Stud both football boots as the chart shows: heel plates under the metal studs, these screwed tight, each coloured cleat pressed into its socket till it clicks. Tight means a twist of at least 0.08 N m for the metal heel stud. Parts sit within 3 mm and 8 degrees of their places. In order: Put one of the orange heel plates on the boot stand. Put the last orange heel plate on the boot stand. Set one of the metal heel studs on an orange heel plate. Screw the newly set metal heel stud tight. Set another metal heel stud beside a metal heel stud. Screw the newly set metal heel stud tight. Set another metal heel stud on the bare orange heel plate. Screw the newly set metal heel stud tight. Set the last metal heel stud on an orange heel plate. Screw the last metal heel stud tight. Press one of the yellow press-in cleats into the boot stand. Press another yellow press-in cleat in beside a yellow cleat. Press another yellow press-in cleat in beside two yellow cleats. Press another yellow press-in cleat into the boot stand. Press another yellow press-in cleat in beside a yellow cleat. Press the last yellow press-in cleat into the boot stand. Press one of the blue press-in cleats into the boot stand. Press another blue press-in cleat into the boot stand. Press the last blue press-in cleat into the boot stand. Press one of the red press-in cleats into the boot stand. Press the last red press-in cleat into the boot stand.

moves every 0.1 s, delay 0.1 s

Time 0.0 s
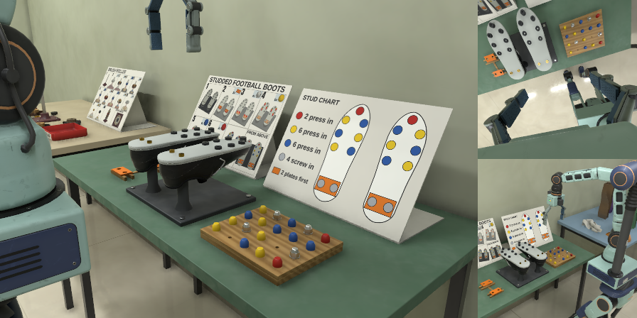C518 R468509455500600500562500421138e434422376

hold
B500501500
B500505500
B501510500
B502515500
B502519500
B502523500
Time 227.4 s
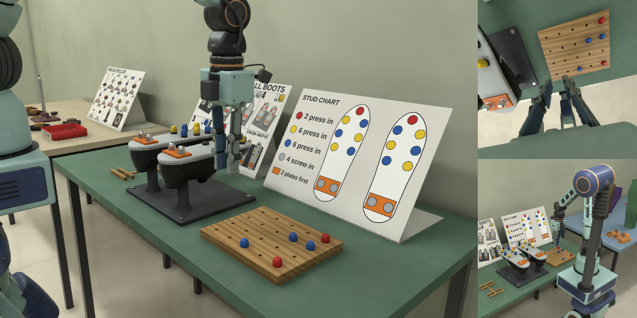C518 R496565439499600501565501424027e443434409

R514536467
R512540474
R507534484
R503524493
R501514499
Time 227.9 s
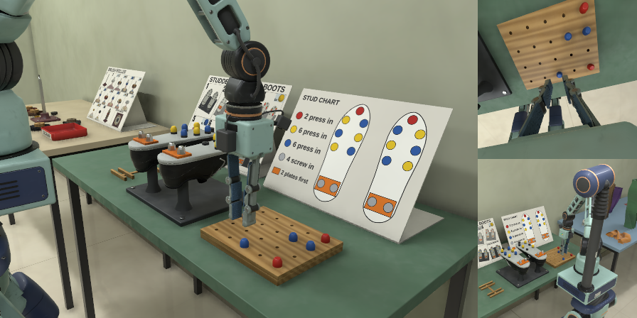C518 R502584425498600501565501424027e456444404

R501508500
hold
R500500501
hold
R500500500
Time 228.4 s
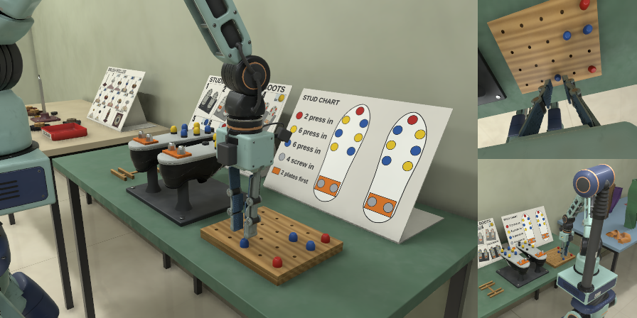C518 R503587425499600500565501424027e457445405

R500501500
R500508500
R501515500
R501516500e510510498
R500512500
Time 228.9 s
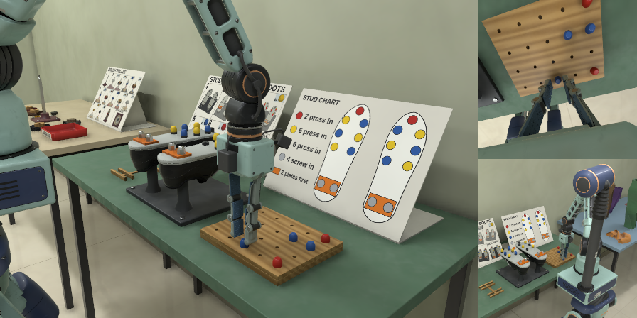C518 R503592425499600500565501424027e461448405

R500506500
hold
hold
R500500499
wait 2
R500500500500500500473
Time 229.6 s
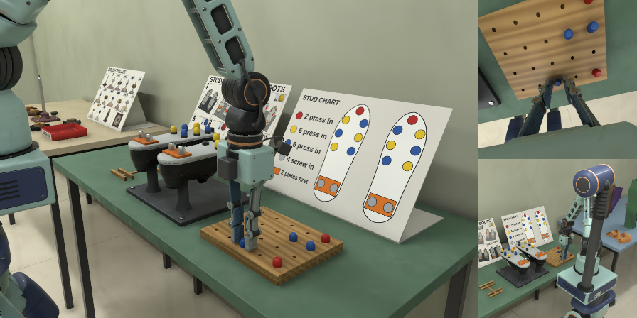C518 R503594424499600500565501424027e462449405

hold
hold
hold
hold
hold
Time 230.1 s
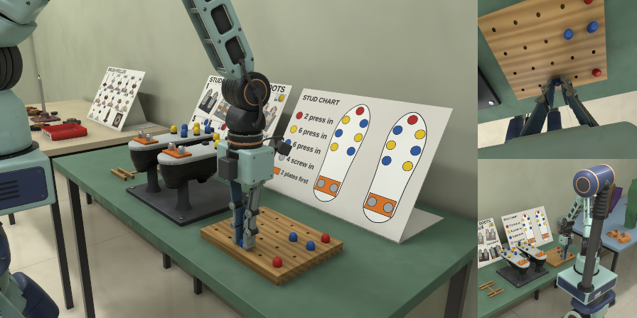C518 R503594424499600500565501424016e462449405

hold
hold
R500492500
R500483501
R500472505
R499464512
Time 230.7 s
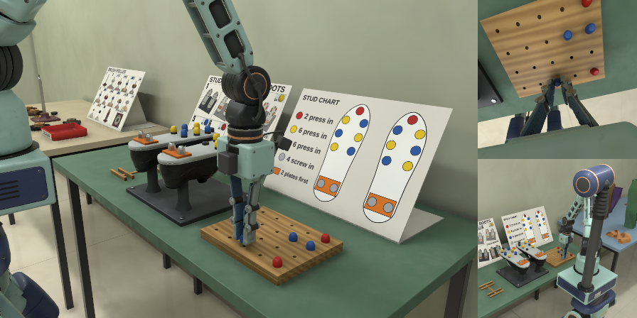C518 R503589425499600500565500424016e457445405

R498461524
R497461535
R497465542
R496469545
R495470547
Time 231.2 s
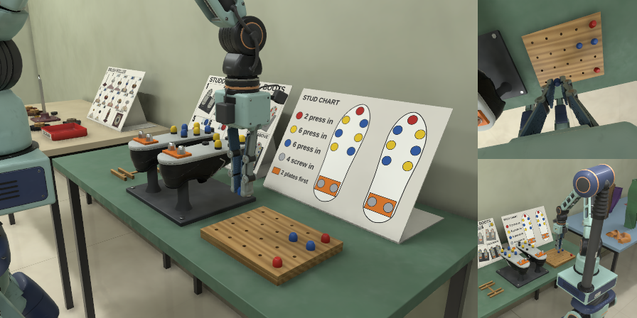C518 R501570439500600500565500424016e448437410

R494471546
R494472548
R493476549
R494481552
R495487553
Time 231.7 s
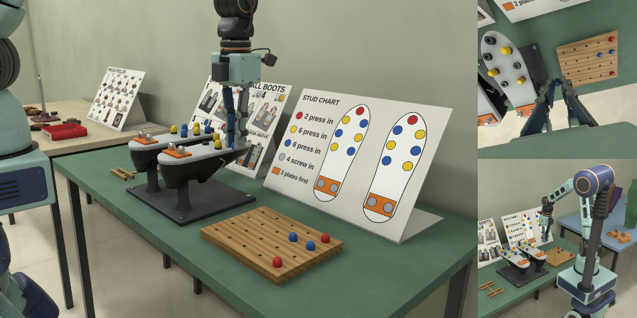C518 R498554465499600500565500424016e442434420

R495492554e510510521
R494496554e511512523
R494501555e511515527
R495505552e511517528
R497510536
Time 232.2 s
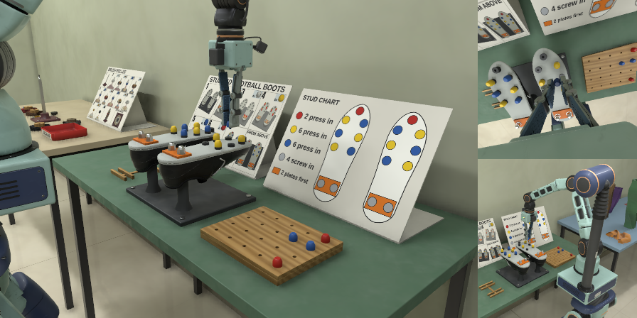C518 R494550495499600500565500424016e447440434

R498513520
R499509508
hold
hold
hold
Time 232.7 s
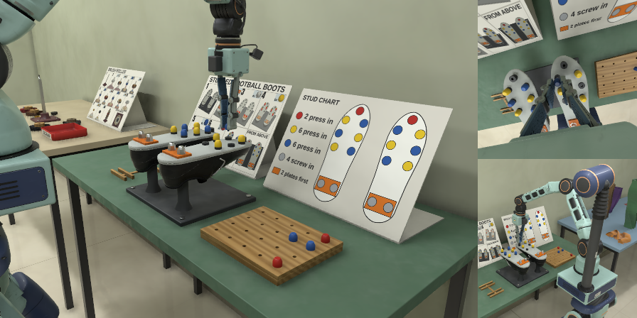C518 R493555506499600500565501424016e450445441

R500506500
R500512500
R500513500
R500510500
R500507500
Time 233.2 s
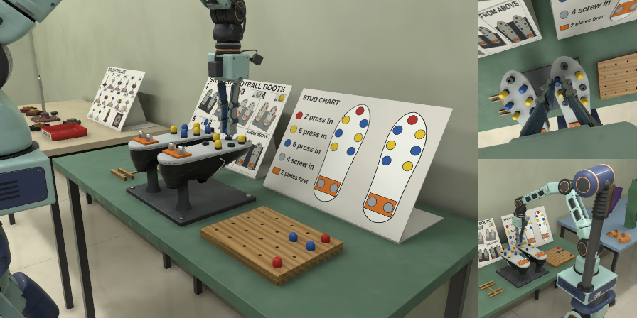C518 R493559506499600500565501424016e452447442

R500506500
hold
hold
R500503500
R500501499
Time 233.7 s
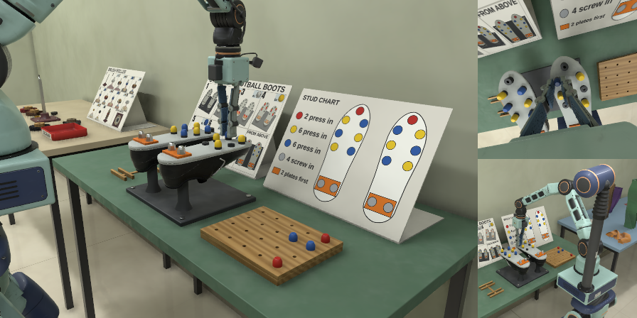C518 R493560506499600500565501424016e452447442

hold
hold
R500500499500500500514
R500500499500500500511
hold
R500500501
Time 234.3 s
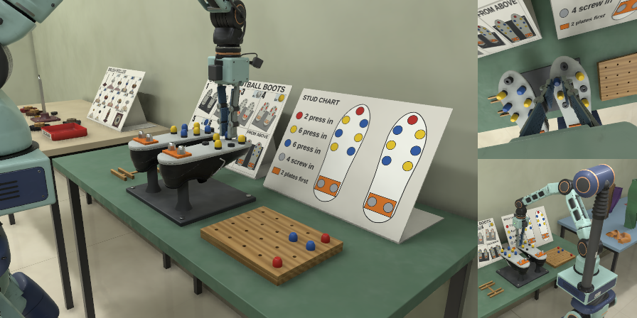C518 R493560506499600501565501424027e452447441

hold
hold
hold
R501489500
R502480497
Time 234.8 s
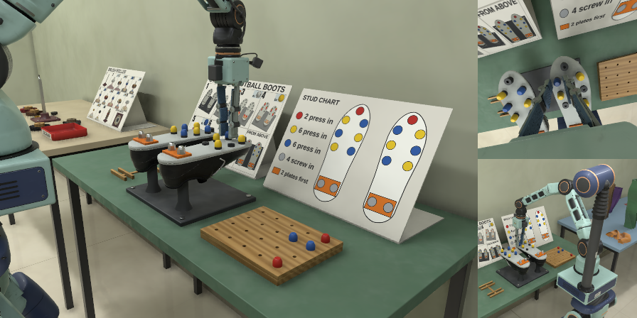C518 R493560506499600500565501424027e452447442

R508482481
R516491464
R520496455
R521497453
R520500453e502495475
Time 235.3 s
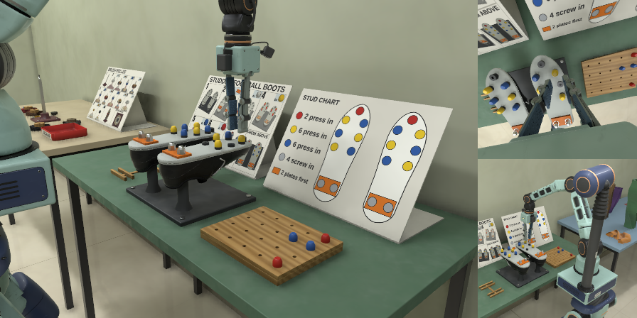C518 R500553490499600501565501424027e449442433

R519504453e503497476
R520510454499500500500e505500479
R520515455e508504482
R520518455e510506482
R520519456
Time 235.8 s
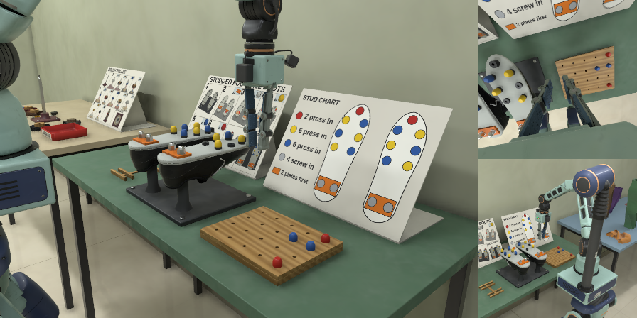C518 R512558465499600500565501424027e452441421

R520521456
R520523455
R519524456
R517526458
R515531465
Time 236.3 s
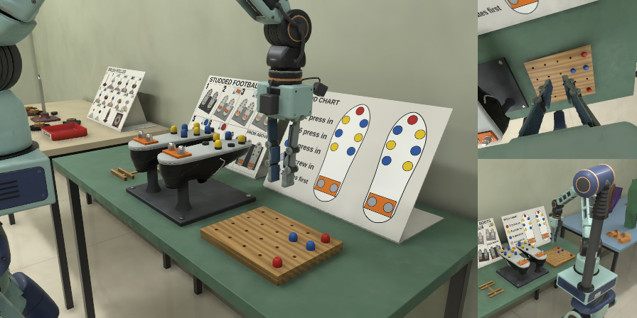C518 R523570441499600500565501424027e459447411

R512536472
R507531484
R503523493
R501515498
R501508500
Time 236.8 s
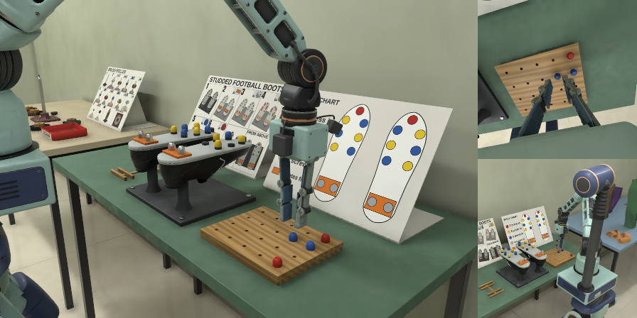C518 R527586430499600500565501424027e467456406

R500503501
hold
hold
hold
R500508500
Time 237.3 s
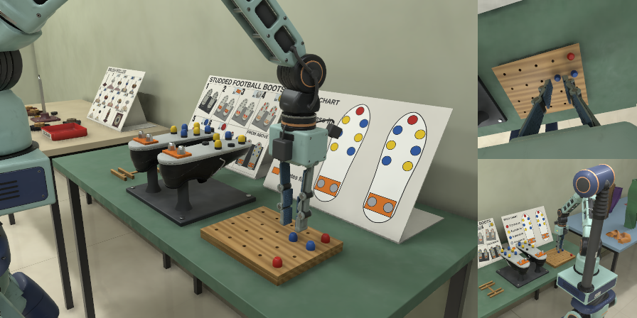C518 R527587430499600500565501424027e468457406

R500516500
R501517501
R501511501
R500505500
hold
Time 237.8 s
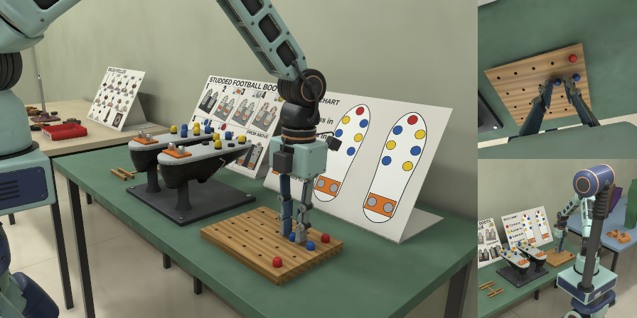C518 R528593431499600500565501424027e471461407

hold
hold
R500500500500500500473
hold
hold
hold
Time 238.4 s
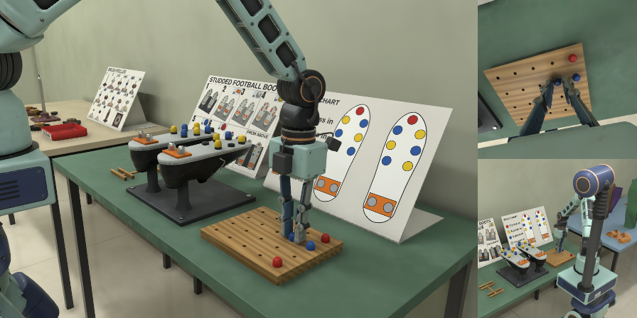C518 R527593430499600500565501424017e471461407

hold
hold
hold
hold
R500493500e497497496
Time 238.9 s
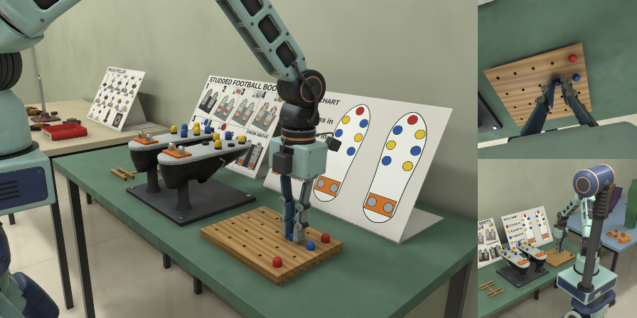C518 R527593431499600500565501424016e471461407

R500484500e494491495
R497473504e489484498
R493466510
R487464519
R480464529
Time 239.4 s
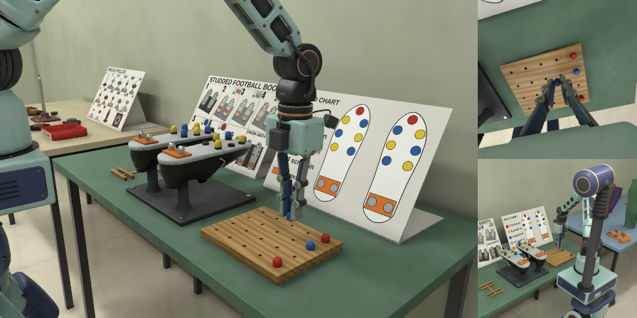C518 R525581433500600500565500424016e466454406

R476467534
R472469536
R472472536
R473472538
R472474538
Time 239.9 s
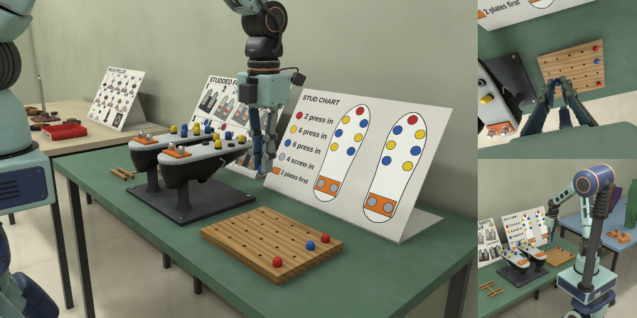C518 R509562454500600500565500424016e451439416

R471476538
R471479538
R471482540
R470487541e489495512
R468491542e491497513
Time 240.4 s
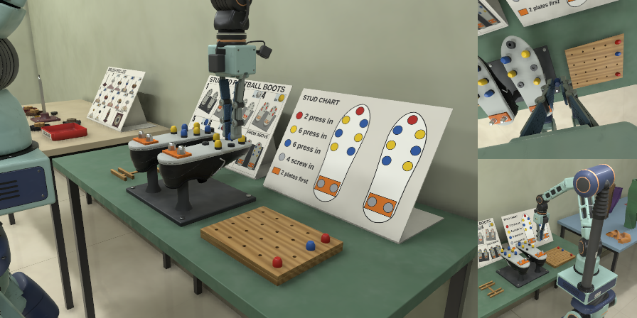C518 R494551474500600500565500424016e442434422

R469498540e494500516
R472503537e498502516
R480509527
R488512517
R495508507
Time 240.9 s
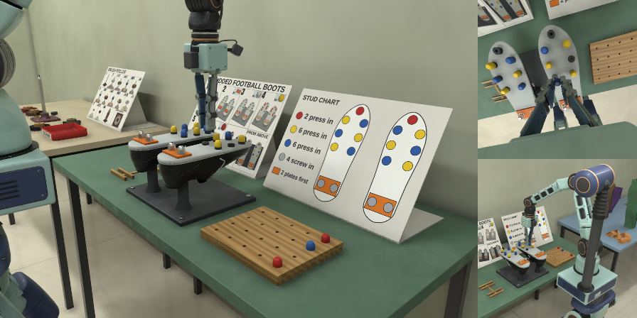C518 R480552492499600500565500424016e439434431

R499502502
hold
hold
R500507500
R500512500
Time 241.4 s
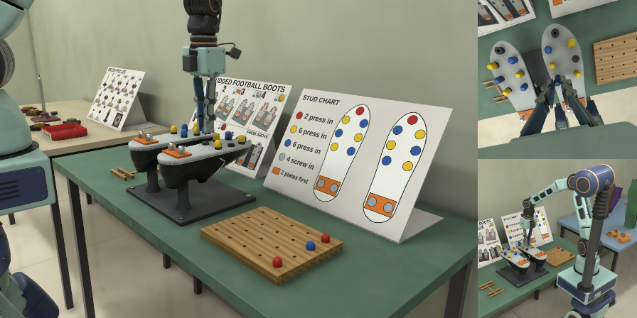C518 R479554494499600500565501424016e440435432

R500513500
R500511499
R501508499
R501507500
R501508500
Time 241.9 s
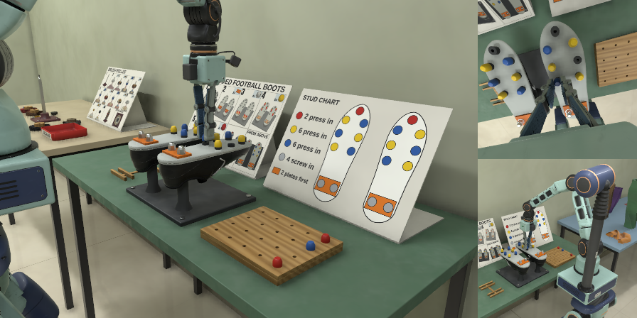C518 R479558494499600500565501424016e442437433

hold
R500506499
R500504499
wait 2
R500497499
R500491499
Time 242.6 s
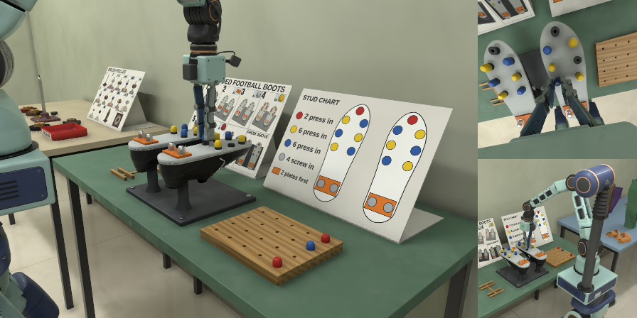C518 R479558494499600500565501424016e442436433

R500488500
R500488500
R500492500
R500495500
hold
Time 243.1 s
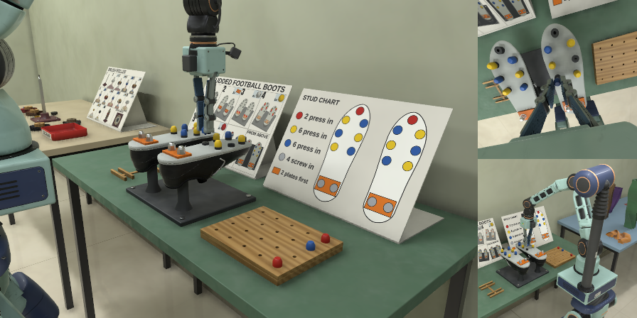C518 R479553493499600500565501424016e440435432

hold
hold
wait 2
R501508500
R501516499
R501516499
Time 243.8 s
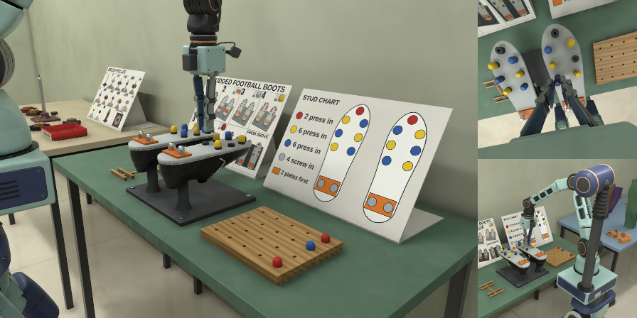C518 R479555493499600500565501424016e441436433

R500510499
R499507499
R499506499
R500504500
hold
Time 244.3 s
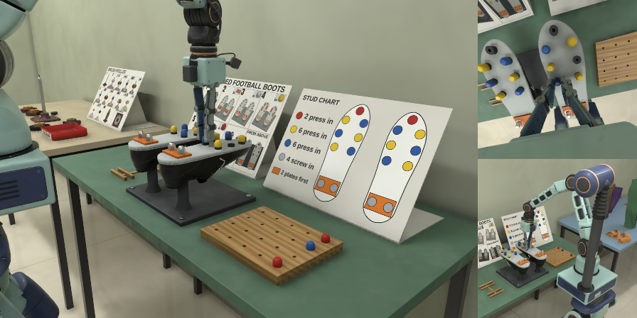C518 R479559493499600500565501424016e442437434

R501501499
R501499499
hold
hold
R500499499500501500515
R500499499500501500511
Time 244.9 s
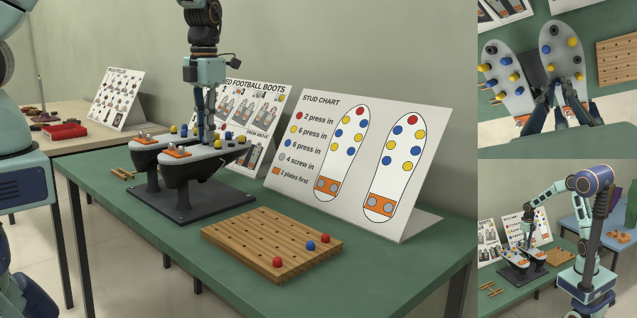C518 R479559493499600500565501424016e442437433

hold
hold
hold
hold
R500489500
R502480498
